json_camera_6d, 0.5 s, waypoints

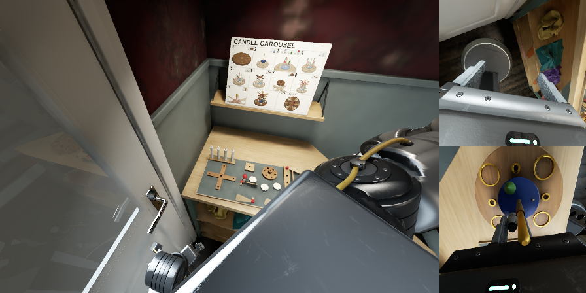R 556 203 713, 14 69 71, -13 72 -68, 21. L -110 407 563, 9 49 87, 72 -64 28, 110. Base. Head -38 47. Camera 748, 0 -69 -73
{"right": {"position": [0.556, 0.203, 0.713], "rotation": [0.982, -0.002, -0.190, -0.129, 0.723, -0.679], "gripper": 0.021}, "left": {"position": [-0.110, 0.407, 0.563], "rotation": [-0.690, -0.596, 0.411, 0.718, -0.637, 0.282], "gripper": 0.110}, "base": [0.000, 0.000, 0.000], "head": [-0.664, 0.814]}

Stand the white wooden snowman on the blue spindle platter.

{"right": {"position": [0.556, 0.207, 0.720], "rotation": [0.982, -0.002, -0.191, -0.131, 0.723, -0.678], "gripper": 0.000}, "left": {"position": [-0.111, 0.406, 0.564], "rotation": [-0.690, -0.596, 0.411, 0.718, -0.636, 0.282], "gripper": 0.110}, "base": [0.000, 0.000, 0.000], "head": [-0.664, 0.814]}
